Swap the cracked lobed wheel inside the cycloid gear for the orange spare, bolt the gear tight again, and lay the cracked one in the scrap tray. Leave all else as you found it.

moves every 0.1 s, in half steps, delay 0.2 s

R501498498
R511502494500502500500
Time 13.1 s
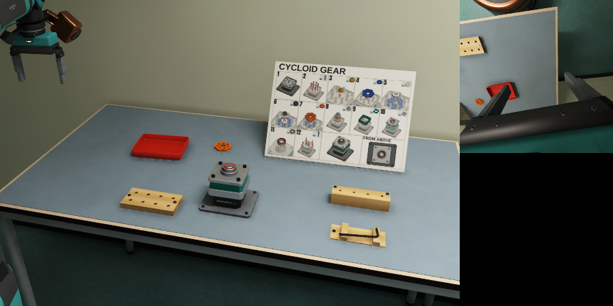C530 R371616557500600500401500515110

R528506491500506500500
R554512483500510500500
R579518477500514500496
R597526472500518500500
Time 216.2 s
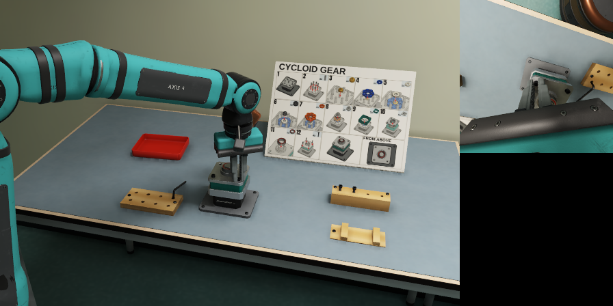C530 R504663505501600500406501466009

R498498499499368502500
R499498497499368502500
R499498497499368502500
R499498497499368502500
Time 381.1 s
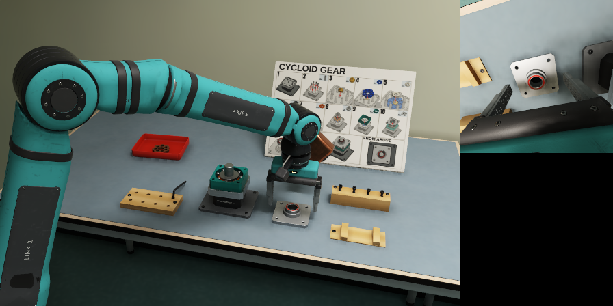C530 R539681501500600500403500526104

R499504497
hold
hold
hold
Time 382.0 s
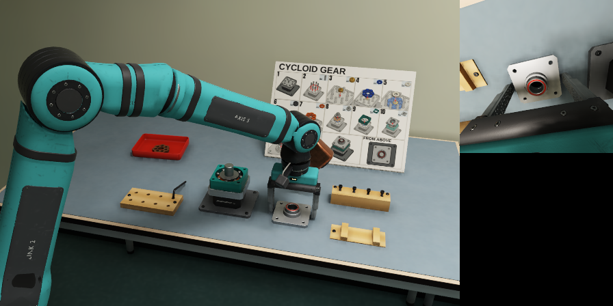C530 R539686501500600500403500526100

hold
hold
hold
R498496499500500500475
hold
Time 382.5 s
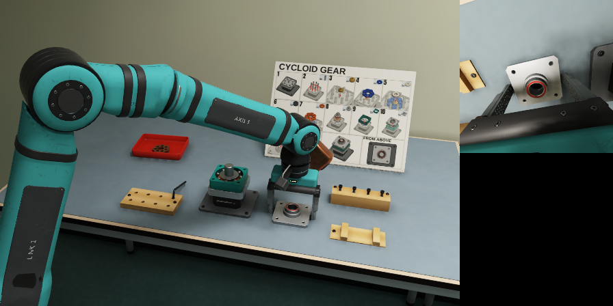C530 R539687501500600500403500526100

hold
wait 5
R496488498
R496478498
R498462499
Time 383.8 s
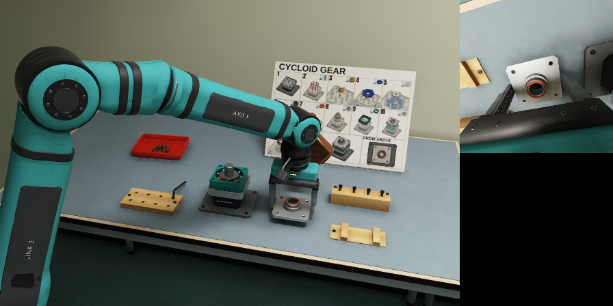C530 R539681501500600500403500525092

R481390507
R468404512
R450422519
R426444527
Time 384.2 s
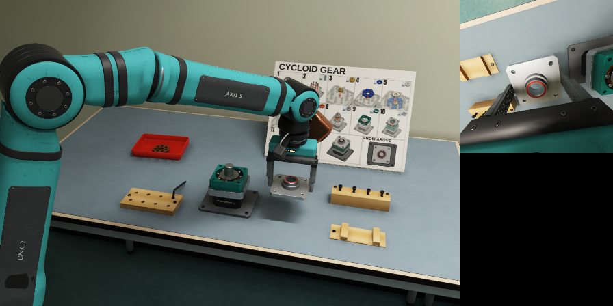C530 R536664502500600500403500526092

R407464534
R397474536
R395478535
R404484531
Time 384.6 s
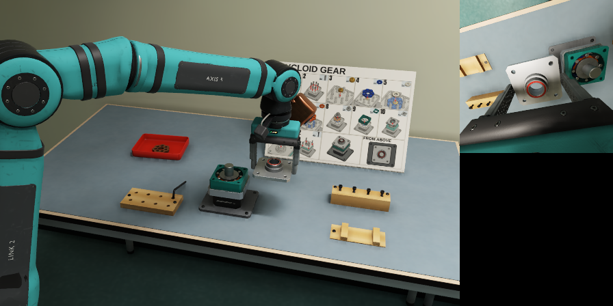C530 R524655507500600500403500526092

R416492525
R428498522
R435502521
R445502519
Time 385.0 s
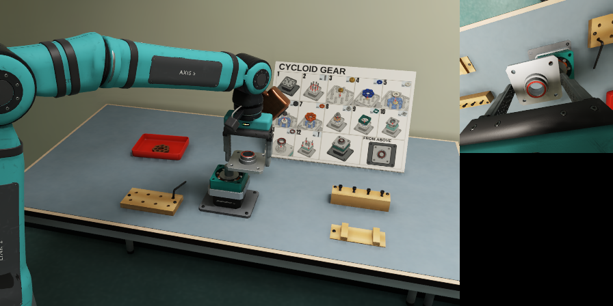C530 R509654512500600500403500525092

R453502516
R469506510
R482506505
R493506501
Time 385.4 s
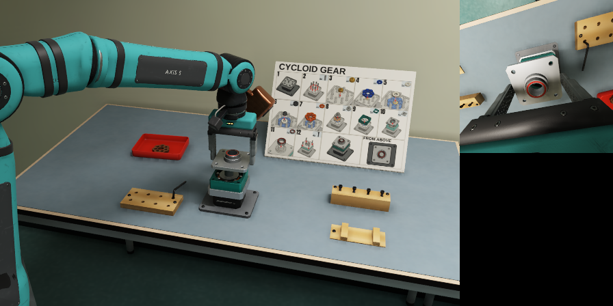C530 R500655515500600500403500525092

R496504498
hold
hold
hold
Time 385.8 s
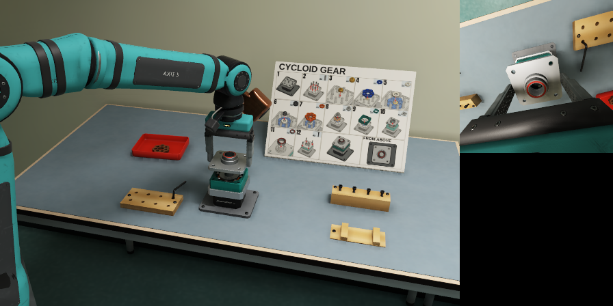C530 R498656516500600500403500525092

R496498498
hold
R496500498
R496500498
R496500500
R496500500
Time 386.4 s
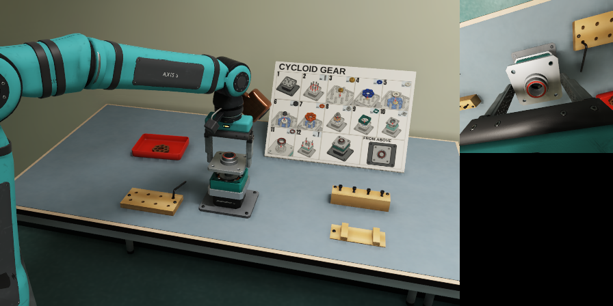C530 R498657516500600500403500526092

R496500500
hold
hold
hold
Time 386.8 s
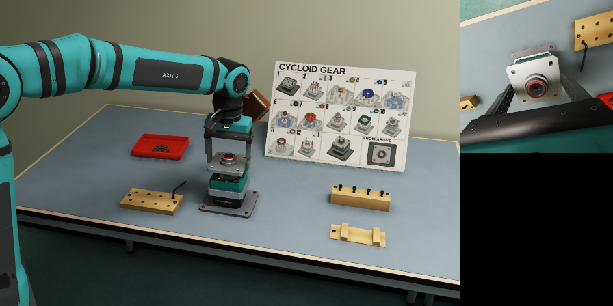C530 R498658516500600500403500526092

R498496499
R498498499
R500498500
R501500498
R501500498
R499502497
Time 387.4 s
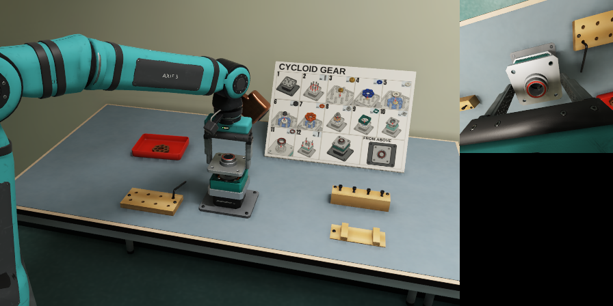C530 R498658516500600500403500525092

R498502499
R498504499
R498504499
R498504499
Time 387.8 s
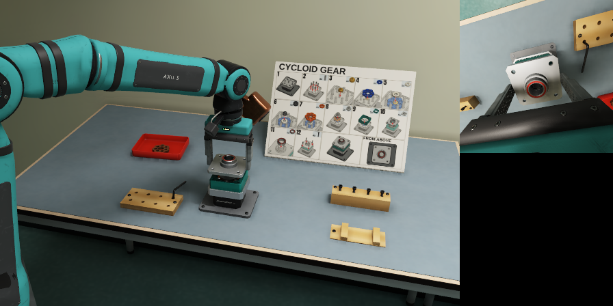C530 R498659516500600500403500526092

R498502499
R496502498
hold
hold
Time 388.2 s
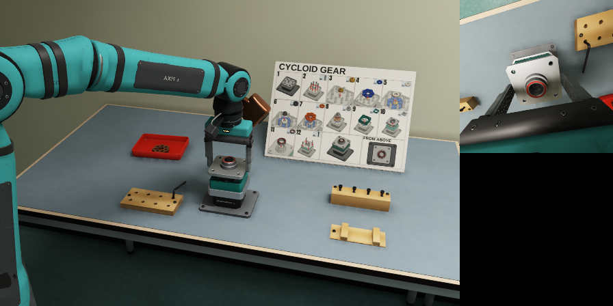C530 R498660516500600500403500526092

R498496499
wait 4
R499498497
hold
R499500497
hold
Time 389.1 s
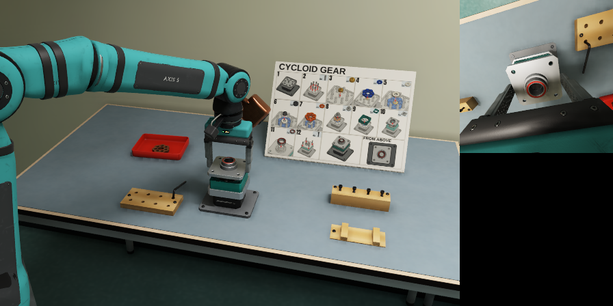C530 R498661516500600500403500525092

R498500499
hold
R498502499
R498502499
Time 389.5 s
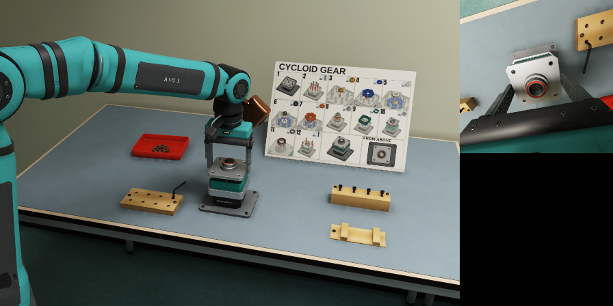C530 R498661516500600500403500526092

R498504499
R498502499
R498502499
R499500497
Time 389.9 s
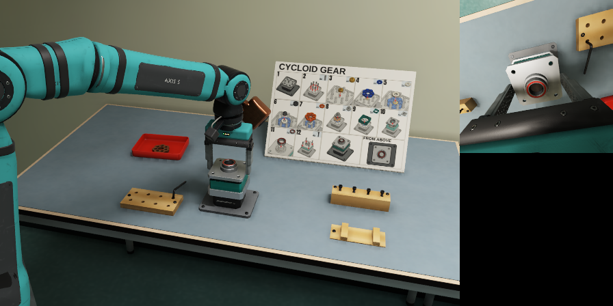C530 R498662516500600500403500526092

hold
hold
hold
R498498499
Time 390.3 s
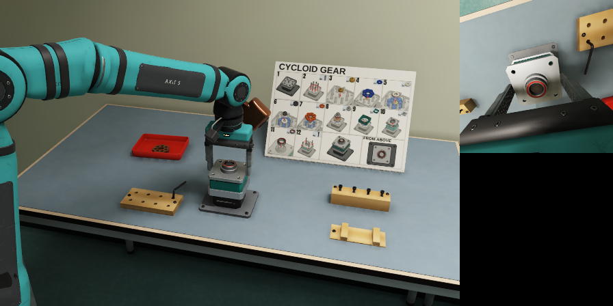C530 R498663516500600500403500525092

hold
R498500499
R496500498
R496502498
R496502498
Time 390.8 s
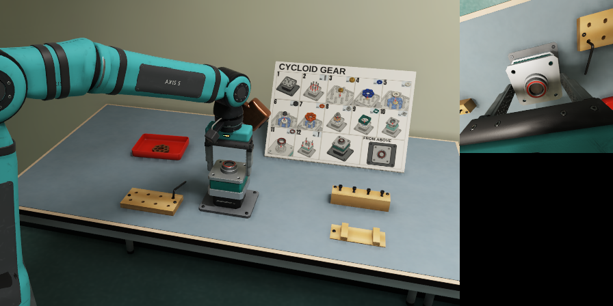C530 R498663516500600500403500526092

R498502499
hold
R499502497
R499502497
